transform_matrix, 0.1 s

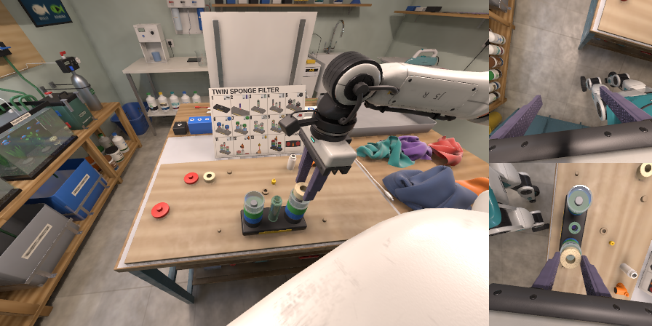R 298 -301 1035, 0 0 -100, 92 -39 0, 45. L 231 335 1129, 0 0 -100, 0 -100 0, 128. Base. Head -29 44. Camera 142 -39 1375, 63 -34 -70, -48 -88 0
right matrix: 0.388 0.922 0.004 0.298 0.922 -0.388 -0.002 -0.301 -0.001 0.004 -1.000 1.035; gripper: 0.045
left matrix: 1.000 -0.001 0.000 0.231 -0.001 -1.000 0.000 0.335 0.000 0.000 -1.000 1.129; gripper: 0.128
base: 0.000 0.000 0.000
head: -0.501 0.769

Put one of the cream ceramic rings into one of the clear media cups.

right matrix: 0.388 0.922 0.005 0.299 0.922 -0.388 0.000 -0.300 0.002 0.004 -1.000 1.029; gripper: 0.036
